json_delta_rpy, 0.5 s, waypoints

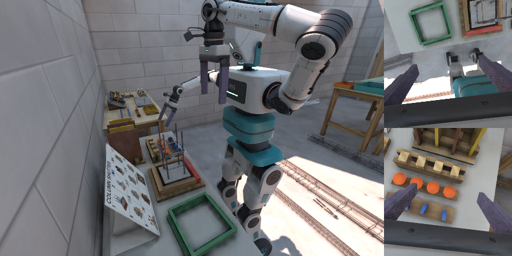R 409 -485 913, 53 6 -84, 15 -99 2, 128. L 337 159 1263, 0 0 -100, 0 -100 0, 128. Base. Camera 632 719 1439, -32 -84 -44, -93 37 -3

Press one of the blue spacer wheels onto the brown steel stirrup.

{"right": {"position": {"x": -48.4, "y": -16.7, "z": -35.5}, "rotation": {"roll": -0.8, "pitch": 12.1, "yaw": 2.2}}, "left": {"position": {"x": -0.1, "y": 0.1, "z": -0.4}}}
